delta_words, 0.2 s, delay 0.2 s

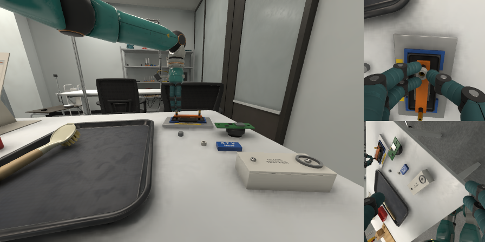R 369 -38 128, -47 77 44, 56 64 -52, 109, tips 0 -64 145, 12 63 146, -12 62 147. L -21 104 525, 0 100 -5, 5 5 100, 6, tips 0 11 145, 12 -12 146, -12 -11 146. Base. Head 22 17. Camera 922, 0 29 96, 100 0 0

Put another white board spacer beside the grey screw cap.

R right 0 open 1t500500500i500500500m500499500 L up 11 away 1 close 4t500498500i500503498m500501499 B500500500 E501500
